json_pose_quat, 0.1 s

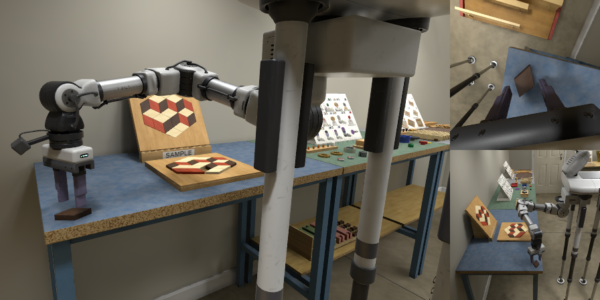R 471 433 44, 0 0 -100, 89 46 0, 52. Base. Camera -232 492 300, 81 -54 -21, -55 -84 2
{"arm": {"position": [0.471, 0.433, 0.044], "rotation": [0.002, -0.519, -0.855, 0.001], "gripper": 0.052}, "base": [0.000, 0.000, 0.000]}

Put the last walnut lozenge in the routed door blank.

{"arm": {"position": [0.471, 0.433, 0.037]}}
